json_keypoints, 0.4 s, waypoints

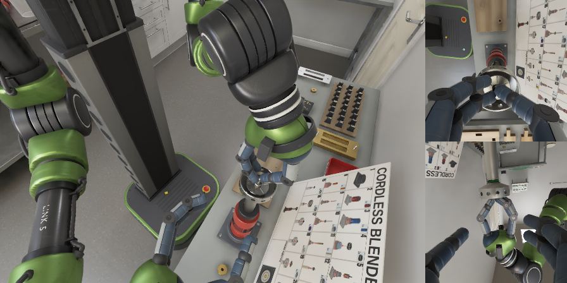R 474 -186 1121, 2 100 -1, -100 2 0, 72, tips 0 -45 146, 12 44 147, -12 44 147. L 475 -69 1102, -1 0 -100, 100 2 -1, 0, tips 0 7 144, 12 -14 146, -12 -6 146. Base. Camera 521 -265 1434, -38 47 -79, 78 63 0
{"right": {"points": [472.2, -306.3, 1121.7, 520.2, -187.0, 1120.8, 428.2, -185.5, 1120.8], "thumb": [0.0, -45.3, 145.9], "index": [11.5, 44.0, 146.8], "middle": [-11.5, 43.7, 146.7]}, "left": {"points": [475.8, -69.6, 1222.3, 485.2, -69.1, 1102.3, 464.8, -69.4, 1102.4], "thumb": [0.0, 7.3, 144.5], "index": [11.5, -14.4, 146.2], "middle": [-11.5, -5.8, 145.7]}, "base": [0.0, 0.0, 0.000]}

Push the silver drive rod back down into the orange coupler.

{"right": {"thumb": [0.0, -45.6, 145.9], "index": [11.5, 43.7, 146.6], "middle": [-11.5, 43.3, 146.5]}, "left": {"points": [475.5, -69.1, 1220.9, 484.9, -68.7, 1100.9, 464.7, -69.0, 1101.0], "thumb": [0.0, 4.7, 143.2], "index": [11.5, -14.3, 146.2], "middle": [-11.5, -1.6, 143.8]}, "base": [-0.1, 0.0, 0.000]}
